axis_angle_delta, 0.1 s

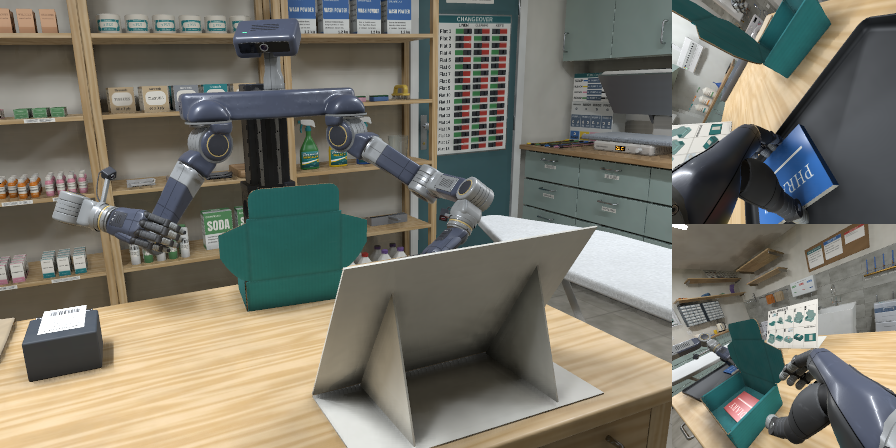R 422 -362 1034, -3 86 -51, 95 19 26, 50, tips 15 14 124, 21 79 126, 4 79 126, -12 80 122, -28 81 110. L 627 209 879, 28 -2 -96, -1 100 -3, 92, tips 15 5 125, 21 -102 125, 4 -102 125, -12 -97 122, -27 -98 106. Base. Camera 1656 -460 1347, -90 36 -25, 38 93 -3

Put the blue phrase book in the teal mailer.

right thumb: 0.0 0.0 0.0; index: 0.0 0.0 0.0; middle: 0.0 0.0 0.0; ring: 0.0 0.0 0.0; little: 0.0 0.0 0.0
left position: 0.0 0.0 0.0; rotation: 0.27 0.12 0.95 0.2; gripper: 7.8; thumb: 0.1 -2.0 0.3; index: -0.1 1.2 0.3; middle: 0.0 0.6 0.0; ring: 0.0 0.0 0.0; little: 0.0 0.0 0.0
base: 0.0 0.0 0.0
